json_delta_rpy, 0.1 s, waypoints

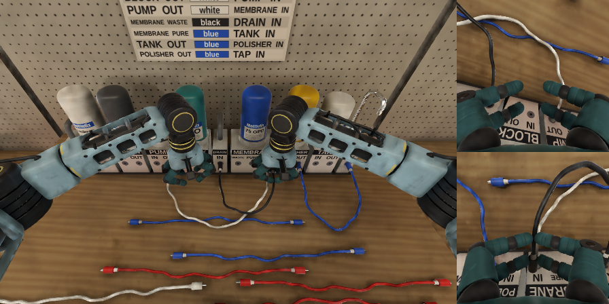R 510 -128 86, 2 -1 -100, 3 100 -1, 1, tips 19 -8 109, 19 10 109, -19 13 108, -19 -13 108. L 498 103 98, 1 -1 -100, -29 96 -1, 24, tips 19 20 109, 19 -20 109, -19 -20 109, -19 20 109. Base. Head 0 45. Camera 136 0 570, 71 0 -71, 0 -100 0

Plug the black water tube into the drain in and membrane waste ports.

{"right": {"position": {"x": 2.2, "y": 24.0, "z": -1.6}, "rotation": {"roll": 0.4, "pitch": -0.8, "yaw": -1.9}, "grip": 0.00, "thumb": {"thumb_x": 0.0, "thumb_y": 2.5, "thumb_z": -1.5}, "index": {"index_x": 0.0, "index_y": -4.3, "index_z": -2.6}, "middle": {"middle_x": 0.0, "middle_y": -3.4, "middle_z": -1.7}, "ring": {"ring_x": 0.0, "ring_y": 3.7, "ring_z": -2.0}}, "left": {"position": {"x": -15.3, "y": 28.3, "z": 1.0}, "rotation": {"roll": 0.0, "pitch": 0.6, "yaw": 10.3}, "grip": 0.21, "thumb": {"thumb_x": 0.0, "thumb_y": -0.5, "thumb_z": -0.1}, "index": {"index_x": 0.0, "index_y": 0.9, "index_z": -0.2}, "middle": {"middle_x": 0.0, "middle_y": 1.0, "middle_z": 0.0}, "ring": {"ring_x": 0.0, "ring_y": 0.1, "ring_z": 0.0}}, "base": {"forward": 0.0, "left": -0.1, "turn_left": 0.0}, "head": {"pan": 0.1, "tilt": -0.1}}
